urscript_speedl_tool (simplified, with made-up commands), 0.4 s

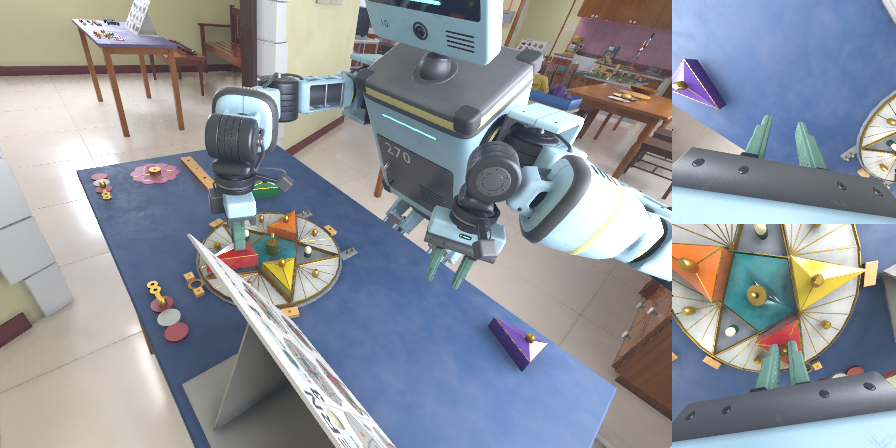R -134 422 496, 0 100 0, 40 0 -92, 13. L 247 386 415, 0 100 0, -93 0 36, 34. Base. Camera 495, 8 58 81, 99 -14 0

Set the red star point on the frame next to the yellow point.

right: speedl(in_tool([0.000, 0.006, 0.021, 0.00, 0.00, 0.02]), a=5)
right: rq_move(255)
left: speedl(in_tool([0.000, 0.000, 0.000, 0.00, 0.00, 0.00]), a=5)
left: rq_move(177)
set_base([0.000, 0.000, 0.000])
